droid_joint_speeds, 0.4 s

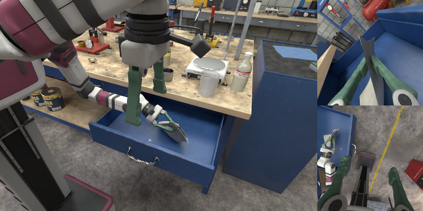R joints 108 2 14 -156 115 -154, 526 37 1180, 0 0 -100, 0 -100 0, 100. L joints -7 19 99 30 -23 -38, 489 352 822, 93 -8 -36, -24 -88 -41, 3. Torso joints 766. Camera 655 -215 1379, -31 74 -59, 91 41 3

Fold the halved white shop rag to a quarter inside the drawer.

[0.01, 0.00, -0.01, 0.00, -0.01, 0.00, 0.00, 0.05, -0.01, -0.11, -0.45, 0.12, 1.08, 1.00, 0.000]
